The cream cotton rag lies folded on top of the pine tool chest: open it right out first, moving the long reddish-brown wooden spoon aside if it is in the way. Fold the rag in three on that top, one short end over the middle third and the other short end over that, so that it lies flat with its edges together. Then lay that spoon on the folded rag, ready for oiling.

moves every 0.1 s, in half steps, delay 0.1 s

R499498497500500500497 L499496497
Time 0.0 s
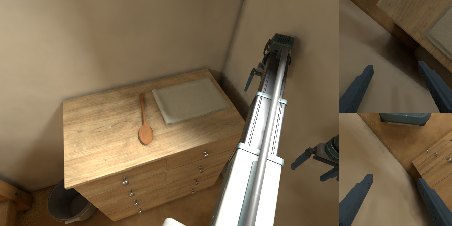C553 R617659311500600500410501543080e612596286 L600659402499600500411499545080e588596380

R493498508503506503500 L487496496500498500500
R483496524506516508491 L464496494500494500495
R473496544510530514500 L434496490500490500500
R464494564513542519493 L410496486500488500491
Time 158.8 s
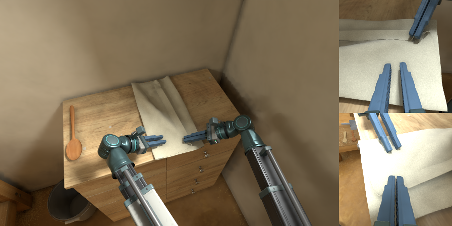C553 R517681355416554507509501600002e574647326 L497682356572555542550500414015e465647308

L503498499500500500497
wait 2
L501498498500500500496
hold
L501498498500500500503
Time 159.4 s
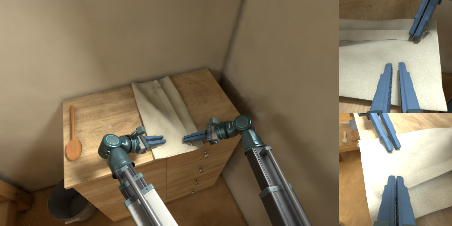C553 R517681355416554507509501600002e574647325 L497682356572555542550500414011e466647308

hold
hold
R501500498501500498500 L501500498
R501502498 L501502498499500502500
hold
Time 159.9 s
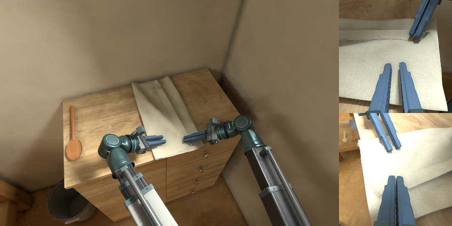C553 R517681355416554507509500600002e574647325 L497682356572555542550500414014e465647308

hold
R503500497501500498514
R504500495501500498528
R506500494
R507500492
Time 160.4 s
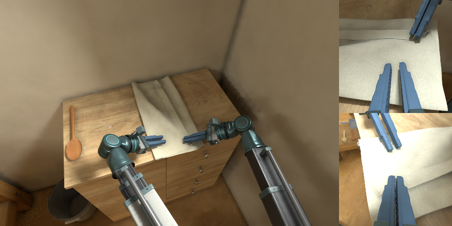C553 R517682355416554508509500600002e574647325 L497682356572555542550500414013e465647308

R510500495
R515498499
R524498504
R533500507
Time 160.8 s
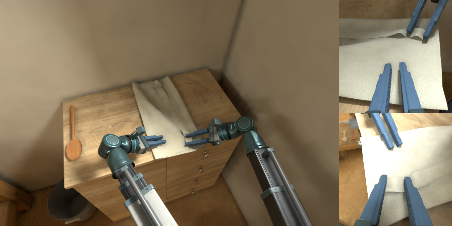C553 R520682355416554508509500600030e576647324 L497682356572555542550500414013e465647308

R537500508
R537500510
R537498510
R537498510
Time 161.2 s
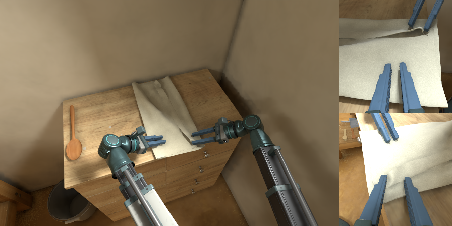C553 R527682357417555507509500600030e581647326 L497682356572555542550500414013e465647308

R535500510
R528498510
R527490509501500504500
R527480507501500509500
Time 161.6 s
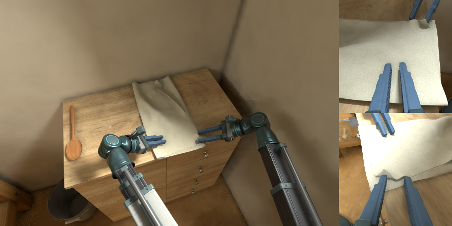C553 R533682359416554507509500600030e587647328 L497682356572555542550500414013e465647308

R528468510501500515500
R527460513502500520500
R519454519501500522500
R510454520501500522500
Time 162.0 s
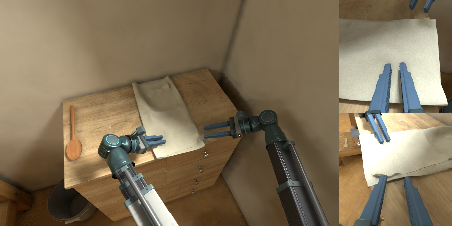C553 R539675362411544508509500600030e594647331 L497682356572555542550500414013e465647308

R504468514502500513500
hold
hold
R501496498500500500500
L501500498
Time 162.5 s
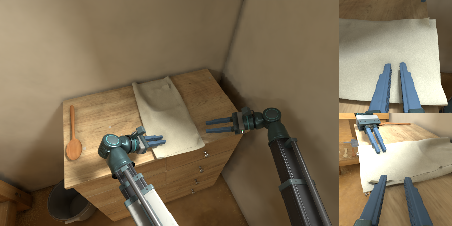C553 R539670364407537508509500600030e598647333 L497682356572555542550500414013e465647308

R501490498e499492502 L501494498e502492501
R501478498e499480502 L501482498e502480501
R501462498e499466502 L503464499e502466501
R501450498e501458503 L503452499e500458500
R501440498e502454501 L501440498e499454497
